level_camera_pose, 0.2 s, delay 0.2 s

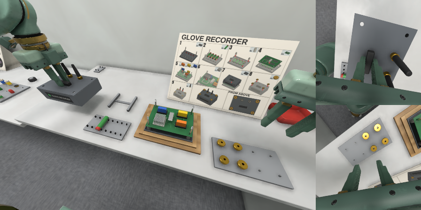R 289 213 143, 0 100 0, -81 0 58, 38. L -366 221 352, 0 100 0, 27 0 96, 15. Base. Camera 1185, 0 70 71, 100 0 0
R572553286500600500419500558038 L409555338500600500527500596015 B500500500

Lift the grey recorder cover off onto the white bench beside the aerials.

L403568340500600500527500596000
